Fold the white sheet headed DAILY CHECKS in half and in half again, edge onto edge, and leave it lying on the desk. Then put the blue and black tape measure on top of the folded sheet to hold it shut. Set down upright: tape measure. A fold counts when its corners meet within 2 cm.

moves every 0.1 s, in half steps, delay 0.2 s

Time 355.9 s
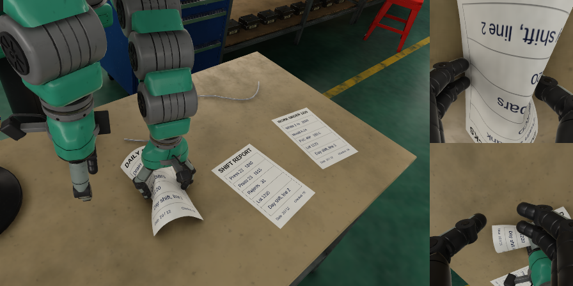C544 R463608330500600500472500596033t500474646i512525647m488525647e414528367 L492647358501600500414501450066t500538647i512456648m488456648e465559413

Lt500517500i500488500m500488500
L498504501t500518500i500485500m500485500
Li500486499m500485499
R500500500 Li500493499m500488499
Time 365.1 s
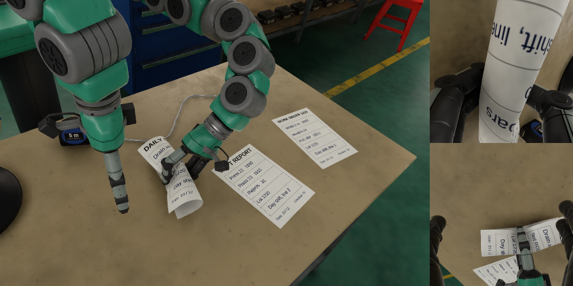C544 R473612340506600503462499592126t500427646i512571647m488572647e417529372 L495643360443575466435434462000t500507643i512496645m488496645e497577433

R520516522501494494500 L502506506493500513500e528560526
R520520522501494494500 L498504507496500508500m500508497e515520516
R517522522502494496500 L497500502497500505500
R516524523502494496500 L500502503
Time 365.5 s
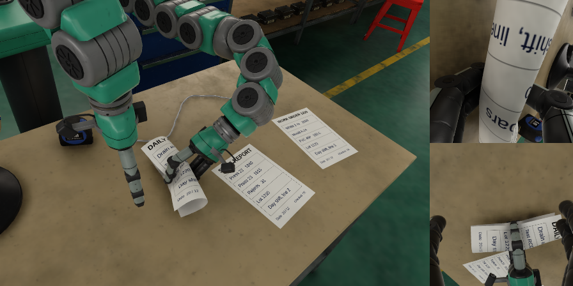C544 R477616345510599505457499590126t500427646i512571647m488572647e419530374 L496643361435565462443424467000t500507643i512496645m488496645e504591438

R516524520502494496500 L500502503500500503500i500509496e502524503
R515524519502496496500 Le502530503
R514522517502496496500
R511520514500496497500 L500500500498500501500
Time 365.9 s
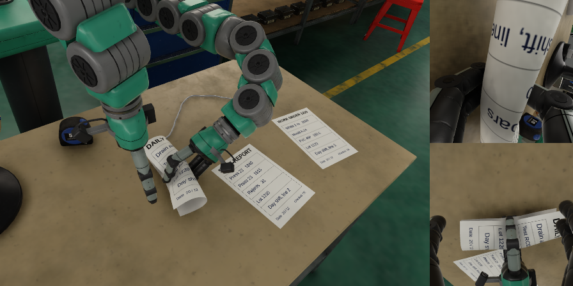C544 R481621350512599507453500588126t500427646i512571647m488572647e421533376 L495643361433563461446422468000t500507643i512496645m488496645e505592439

R510518513500496497500
R509514511500496497500
R507510509
R507506505
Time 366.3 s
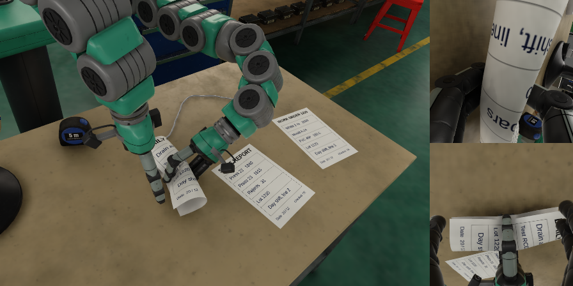C544 R483625353514599508451500587126t500427646i512571647m488572647e422535378 L495643362433562460446422469000t500507643i512496645m488496645e505594440

hold
hold
hold
R501502502502500499500 Le498484497
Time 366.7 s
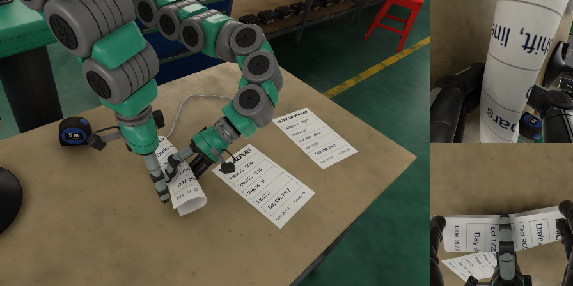C544 R484627354515599509450500586126t500427646i512571647m488572647e423536378 L495643362433562460446422469000t500507643i512496645m488496645e505594440

R502504503502500496500 L498500501
R505506503503502495500 L497502500502500499500
R508508507505502493500
R509510508506502495500 L499502498
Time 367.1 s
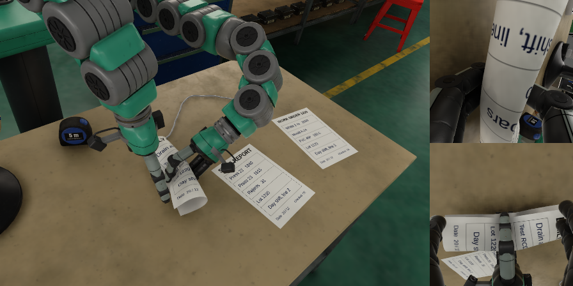C544 R485627355517598509450500586126t500427646i512571647m488572647e423536378 L495644362433562460446422469000t500507643i512496645m488496645e505591439

R509510508506504495500 L500502500502500499500
R510510510505504493500 L498504501
R510510510505502493500 L499504498
R512508508507502492500 L502504499500500497500
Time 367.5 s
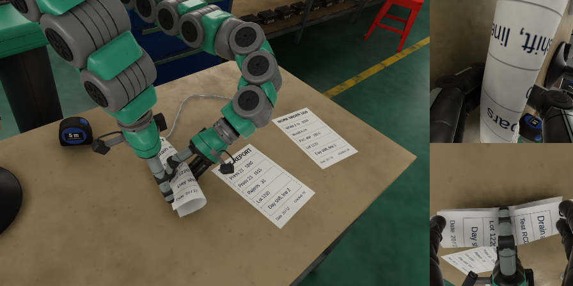C544 R487629356521597513452499587126t500427646i512571647m488572647e423537377 L495644362433563461445423468000t500507643i512496645m488496645e505591439

R512508506505504491500 L500504500
R513506507504504492500 L497504500502500499500
R512506508505502493500 L502504499
R511508507505502493500
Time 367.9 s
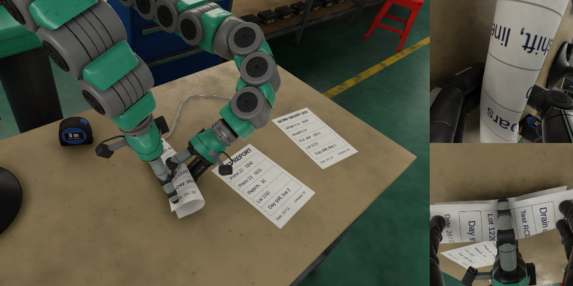C544 R490631358527595516454498589126t500427646i512571647m488572647e422538377 L494645362434564461445423468000t500507643i512496645m488496645e504589438

R509506505505504493500 L500502500502500499500
R507504505503502495500
R505504503503502498500
hold
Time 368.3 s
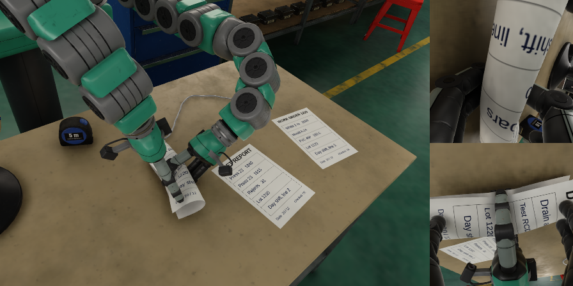C544 R492632360531593519455497589126t500427646i512571647m488572647e422539376 L495646362434565462444424467000t500507643i512496645m488496645e504589438

R500502500
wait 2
R499502498
R498506497
R496508498
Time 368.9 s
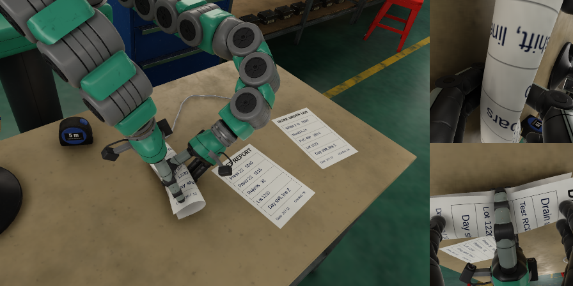C544 R493633360532593520456496590126t500427646i512571647m488572647e422540376 L495646362434565462444424467000t500507643i512496645m488496645e504589438

R496508498
R499510498
R500512500
R498514501
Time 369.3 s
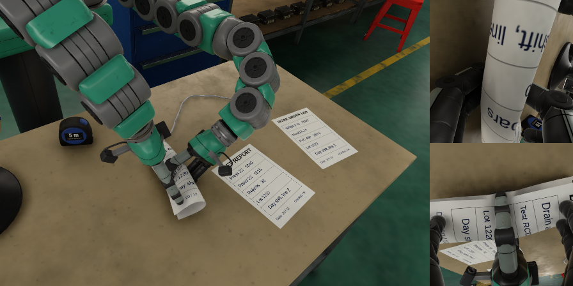C544 R492634360532593520456496590126t500427646i512571647m488572647e422540376 L495646362434565462444424467000t500507643i512496645m488496645e504589438

R498516501
R501516502
R502514503
R502514503
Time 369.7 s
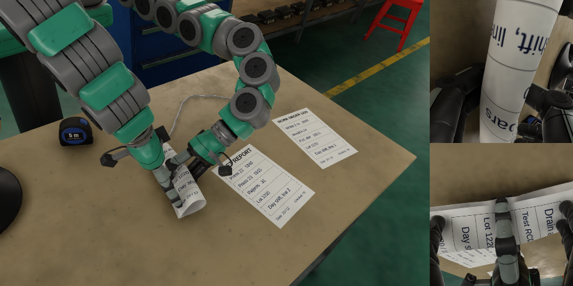C544 R492637360532593520456496590126t500427646i512571647m488572647e422542375 L495646362434565462444424467000t500507643i512496645m488496645e504589438

R502514503
R502512503
R505510503
R504510502
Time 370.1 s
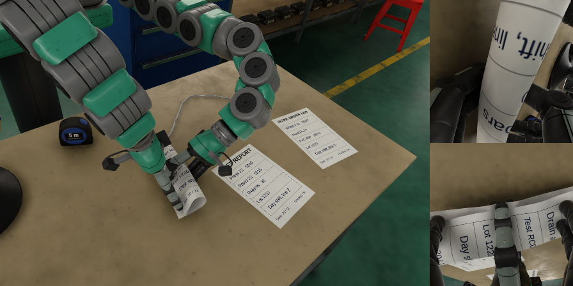C544 R492640360532593520456496590126t500427646i512571647m488572647e423544375 L495646362434565462444424467000t500507643i512496645m488496645e504589438

R504508502
hold
hold
hold
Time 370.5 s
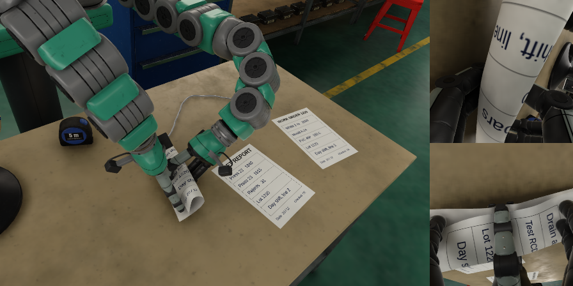C544 R493642361532593520456496590126t500427646i512571647m488572647e424546375 L495646362434565462444424467000t500507643i512496645m488496645e504589438

hold
R497502500500502500500
hold
R499502498500504500500
hold
R500502500499504498500
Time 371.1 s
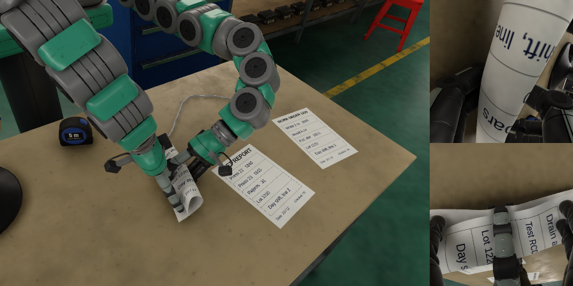C544 R493642361532593520457496590126t500427646i512571647m488572647e424546375 L495646362434565462444424467000t500507643i512496645m488496645e504589438

R500504500499506498500
R500504500500506500500
R500504500
R501506502500502500500
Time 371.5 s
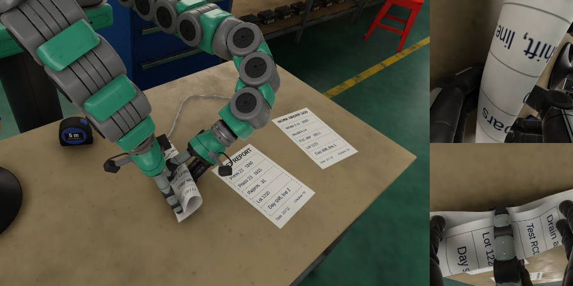C544 R493643360534592518460497592126t500427646i512571647m488572647e424545376 L495646362434565462444424467000t500507643i512496645m488496645e504589438

R501508502500502500500
R501508502
R503508500
R504508502500502500500
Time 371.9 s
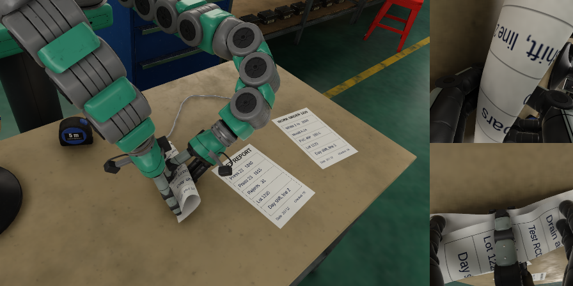C544 R493644361534592518462496592126t500427646i512571647m488572647e424546376 L495646362434565462444424467000t500507643i512496645m488496645e504589438

hold
hold
hold
R500502500500498500500
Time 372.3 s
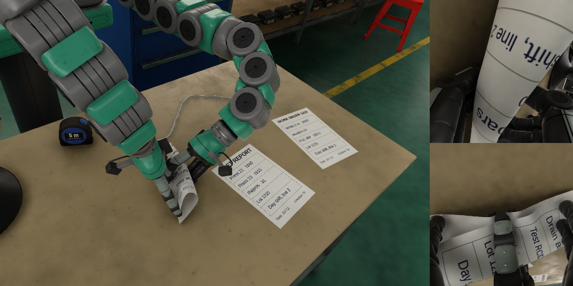C544 R494645361534592518463496593126t500427646i512571647m488572647e424547376 L495646362434565462444424467000t500507643i512496645m488496645e504589438

R503502500
R503504500500498500500
R502504503
R502504503500498500500t500501500
hold
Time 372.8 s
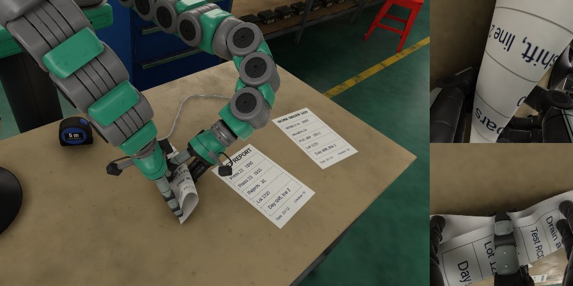C544 R494646361534592518462496592126t500427646i512571647m488572647e425548376 L495646362434565462444424467000t500507643i512496645m488496645e504589438

R501502502
hold
hold
R500500500
hold
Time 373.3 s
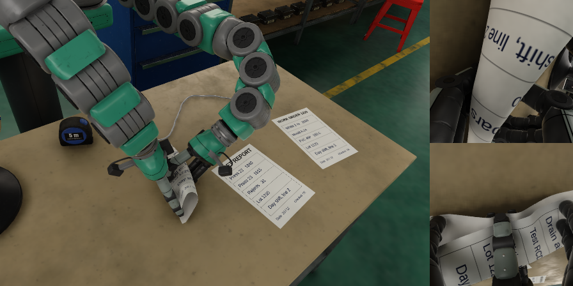C544 R494646361534592518461496592126t500427646i512571647m488572647e425548376 L495646362434565462444424467000t500507643i512496645m488496645e504589438

R500504500
R500508500
R500510500
R500510500
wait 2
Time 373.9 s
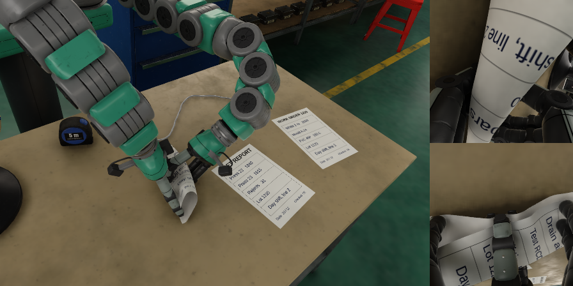C544 R494647361534592517461497592126t500427645i512571647m488572647e425548376 L495646362434565462444424467000t500507643i512496645m488496645e504589438

Rm500499500
R500510500
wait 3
Lt500509501
Lt500514504
Lt500514504
Rm500499500 Lt500514503
Lt500514502
Lt500513501
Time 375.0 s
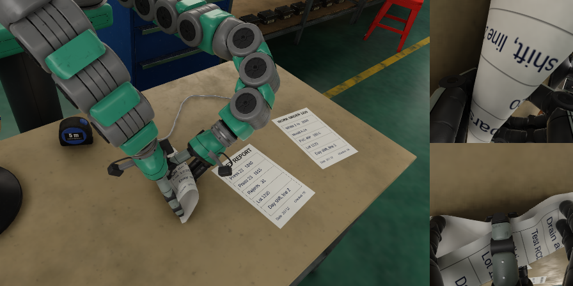C544 R494647361534592517461497592126t500427645i512571647m488572647e425548377 L494646362434565462444424467000t500519646i512502642m488501643e504590438

Lt500512501
Rt500501500i500500499 Lt500511500
Lt500511499
Lt500510499
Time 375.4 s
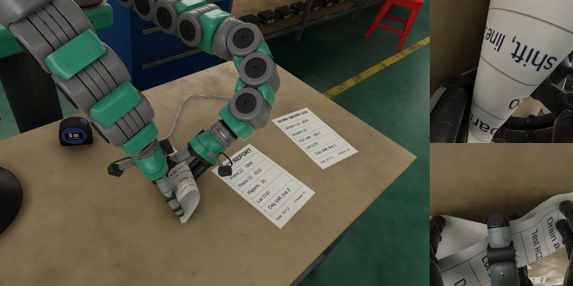C544 R494647361534592517461497592126t500427645i512571647m488571646e425548377 L494646362434565462444424467014t500534648i512503642m488502642e504590438

Rt500502501 Lt500510498
Ri500500501 Lt500510498
L502500499
L504500502
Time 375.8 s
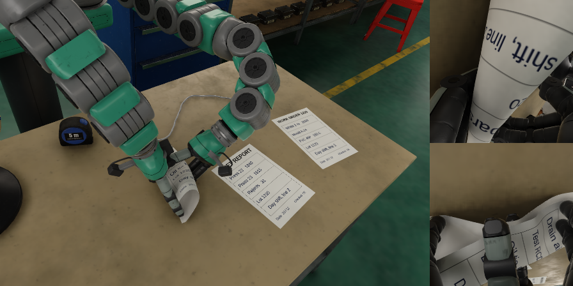C544 R494647361534592517461497592126t500427645i512572646m488571646e425548377 L494646362434565462444424467026t500546647i512504642m488502642e504590438

L507500505
Rt500502501 L511498507500500500500
L512500508e509508508
L508500507e505498506
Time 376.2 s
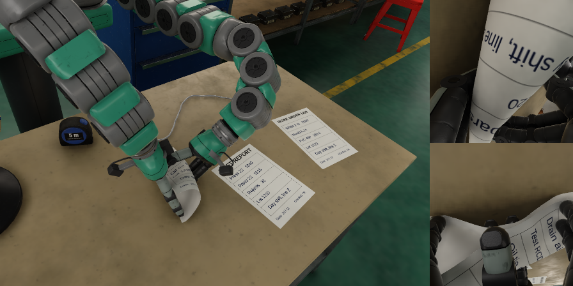C544 R494647361534592517461497592126t500427645i512572646m488571646e425548377 L495646362434565462444424467034t500554646i512504642m488502642e504591438

L502500503e502498503
Rt500502501
Rm500500501
hold
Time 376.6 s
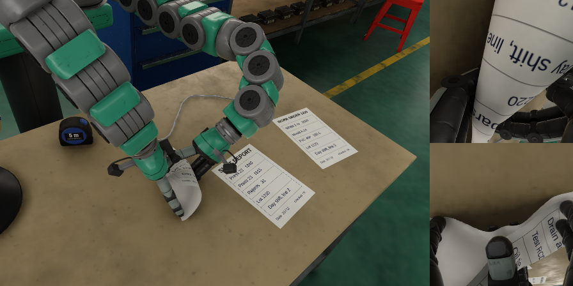C544 R494647361534592517461497592126t500427645i512572646m488571646e425548377 L497646363435565462444424467033t500554645i512504642m488503642e505592439

hold
hold
Rm500500499 L502500503
Ri500499501 L506500508
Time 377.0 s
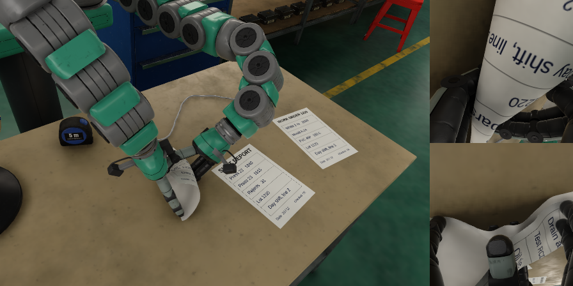C544 R494647361534592517461497592126t500427646i512572646m488572647e425548377 L497646363435565462444424467033t500554645i512504642m488503642e505592440

L510498513
L510498515
L509498518
L512496518
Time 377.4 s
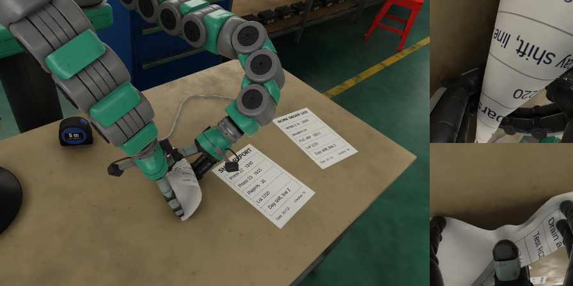C544 R494647361534592517461497592126t500427646i512572647m488572646e425548377 L498646364435565462444424467033t500554645i512504642m488503642e506591440

L513498520
L512500521502500499500
L512500521
Ri500498500m500499501 L513498520
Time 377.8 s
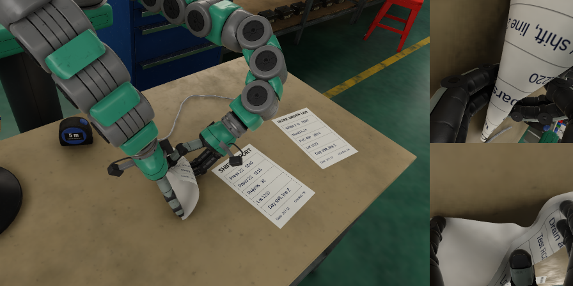C544 R494647361534592517461497592126t500427646i512572647m488572646e425548377 L500645368434565462444424467033t500554645i512504641m488503642e507585442

L513498520
L512496521
L511496520
L512494518
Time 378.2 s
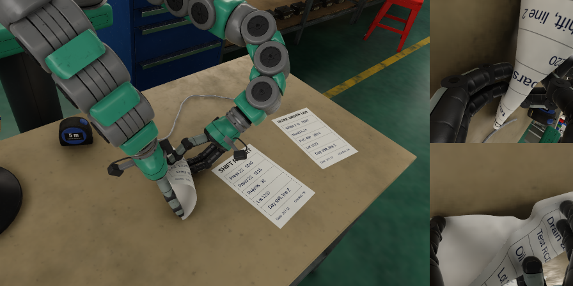C544 R494647361534592517461497592126t500427646i512572646m488572647e425548377 L503645373435566462444425467033t500554645i512504641m488503642e509582445

L512492516
L512490516
L510492515
L508492514
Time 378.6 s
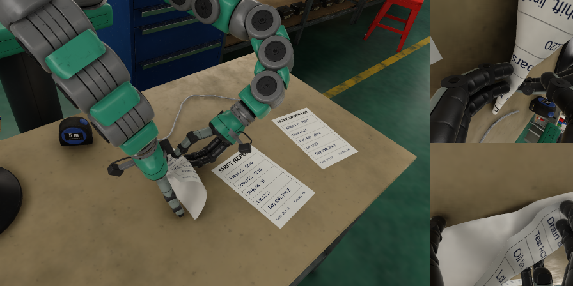C544 R494647361534592517461497592126t500427646i512572646m488572647e425548377 L505644377435566462443425467033t500554645i512504641m488503642e510579448

L506492511
Rt500503501 L505494509
Ri500498501 L502496506
L501498502
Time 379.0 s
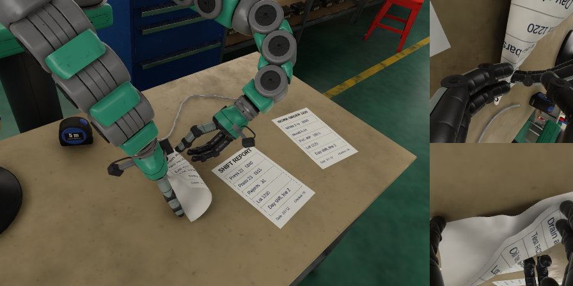C544 R494647361534592517461497592126t500427646i512572646m488571647e425548377 L507642380435566462443425467033t500554645i512504641m488503642e511577450

hold
Ri500497501
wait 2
L498498501t500491500i500486505m500488505
L495496504500498497500
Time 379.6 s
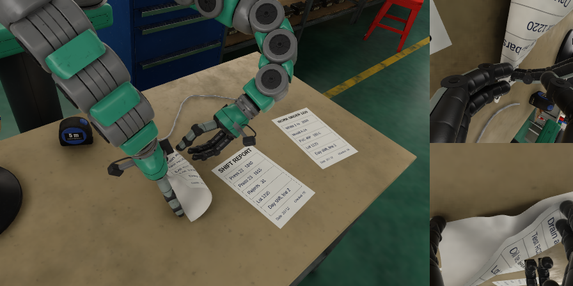C544 R494647361534592517461497592126t500427645i512572646m488571647e425548377 L508641381435566462443425467033t500554645i512504641m488503642e512576450

L492492506502496496500t500492500
L491490507503496495500t500495500m500495501
L489494509505496493500t500495500
L488492507505496493500t500495500
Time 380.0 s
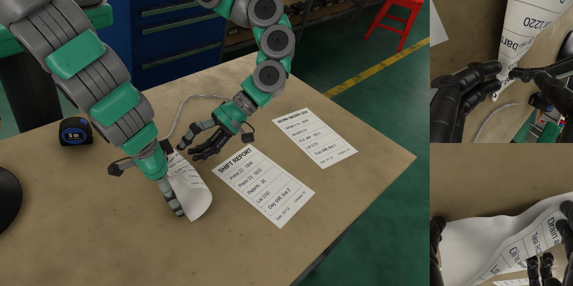C544 R494647361534592517461497592126t500427645i512572646m488571647e425548377 L507640381437567461443426465036t500546646i512492646m488493646e510571450

L485492510505496493500t500495500
L485496510505496493500t500495500
L485494507504496492500t500495500
Ri500497502 L482498509507496492500t500495500
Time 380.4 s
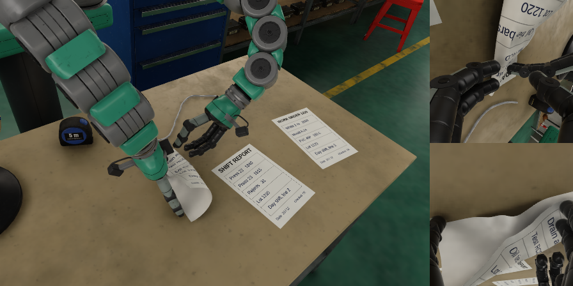C544 R494647361534592517461497592126t500427645i512572646m488571647e425548377 L504639383442571461441430461032t500539646i512491646m488491646e507561451

Rt500504501 L482500509507494492500t500495500
L480500511507496492500t500495500
Ri500496501 L482502509505496491500t500495500
L479506509507496492500t500495500
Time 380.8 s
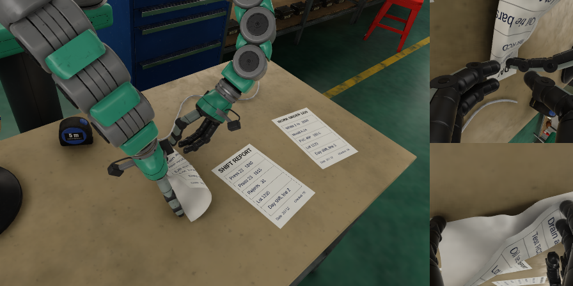C544 R494647361534592517461497592126t500427645i512572647m488571647e425548377 L500639385447576462439435456026t500534646i512491646m488491646e502553451

L482504507507496492500t500495500
L485504504507498492500t500495500
L487508503t500495500
L490510497503500498500t500495500
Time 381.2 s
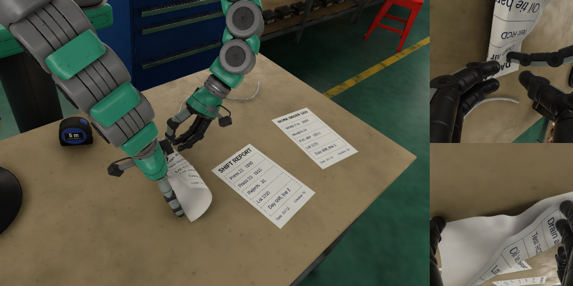C544 R494647361534592517461497592126t500427645i512572647m488571647e425548376 L496640387453580464436440451020t500528646i512491646m488491646e496546451

L493514495t500495500
L493516495t500495500
L493518495t500495500
Rt500504502 L495514497t500495500
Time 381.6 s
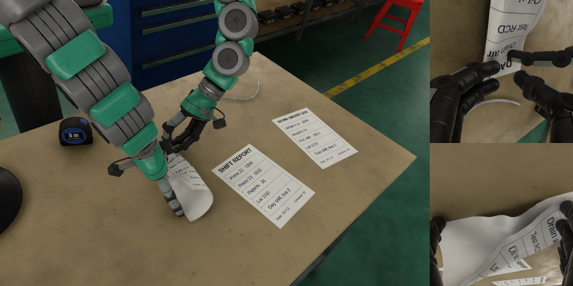C544 R494647361534592517461497592126t500427645i512572647m488571647e425548377 L494642387454582465435442450015t500522646i512491646m488491646e494546449

L498508497t500495500
Lt500495500
Ri500496501 Lt500495500
Lt500498499i500501500m500502500
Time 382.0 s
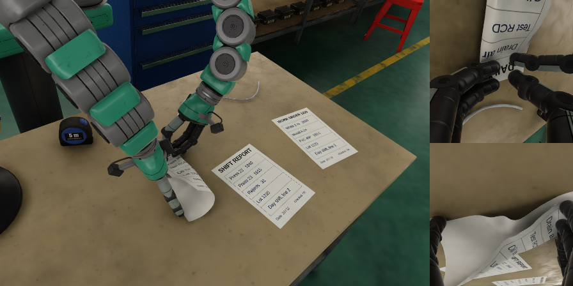C544 R494647361534592517461497592126t500427646i512572647m488571647e425548377 L493645386454582465435442450008t500516646i512491646m488491646e494548448

Lt500498500i500500501m500500501
L500504500t500496498i500502499m500502499
L500506500t500491496i500506497m500506497
L500508500t500499500i500499500m500498500
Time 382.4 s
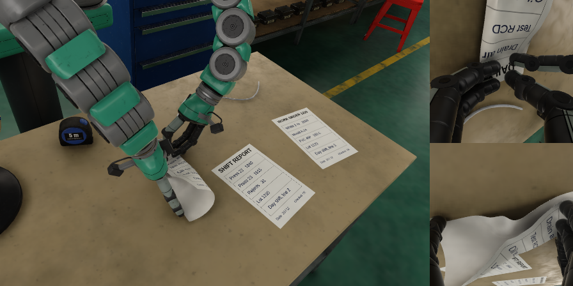C544 R494647361534592517461497592126t500427646i512572646m488571647e425548377 L493645386454582465435443450004t500512645i512491646m488492647e494548448

Ri500496502 L500508500t500502502
L500506500i500495502m500495502
Rt500505501 L497506500i500495502m500495502
L497506500i500495502m500495502
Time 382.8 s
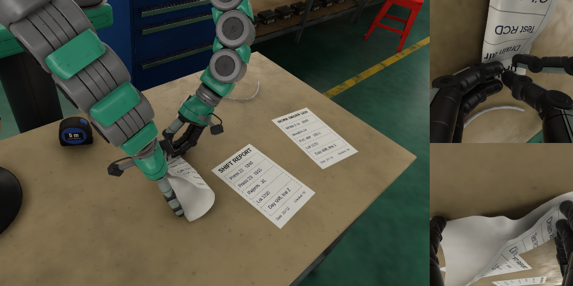C544 R494647361534592517461497592126t500427646i512572647m488571647e425548377 L493646386454582465435443450000t500509645i512494645m488494645e494548448

Li500496502m500496502
Ri500495501 L500504500m500496502
Li500496502
hold
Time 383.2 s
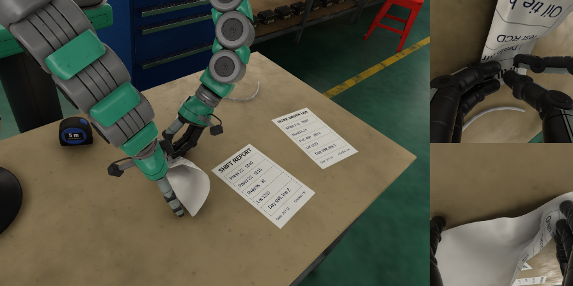C544 R494647361534592517461497592126t500427645i512572647m488571647e425548376 L493646386454582465435443450002t500510646i512491646m488492646e494549448

Lm500495502
Li500495503
Rt500505502
hold
L500500500t500503500i500491502m500491502
L501494502t500506500i500487502m500488502
Ri500496502 L504490502i500487501m500488501
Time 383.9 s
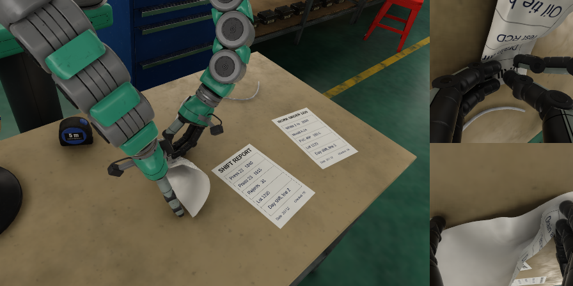C544 R494647361534592517461497592126t500427645i512571646m488571647e425548377 L493646386454582465435443450002t500510646i512492647m488491647e494549448

Rt500505502 L507484502i500489501m500490501
L510480503499498498500i500493500m500493500
L513478500i500500499m500500499
L513480497500496497500i500505499m500505499
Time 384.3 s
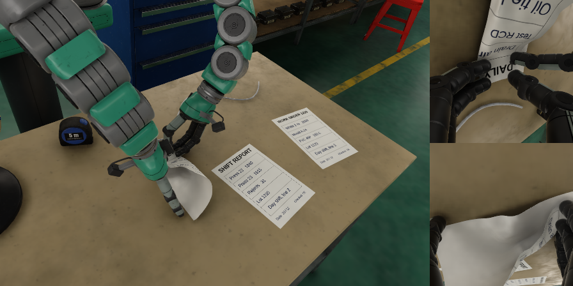C544 R494647361534592517461497592126t500428645i512571647m488571647e425548377 L494643387454582465435443450020t500516646i512479648m488480648e494547448

L515482493501494494500i500506499m500506499
L520482489500494490500
L523484484501492489500i500503500
L525484480503492488500i500502500
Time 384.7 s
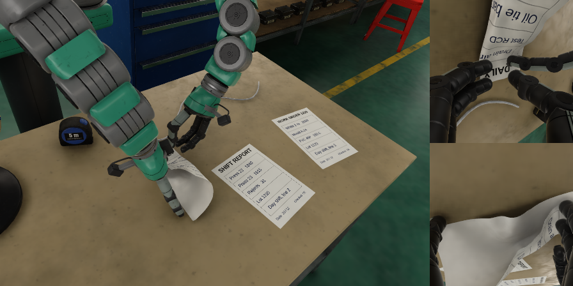C544 R494647361534592517461497592126t500428646i512571647m488571647e425548376 L497639386458583463435445448016t500516646i512483647m488483647e493544450

L525484477501492489500m500501500
Rt500504502 L525484477500492487500
L524484478502490486500
L521482478503490488500
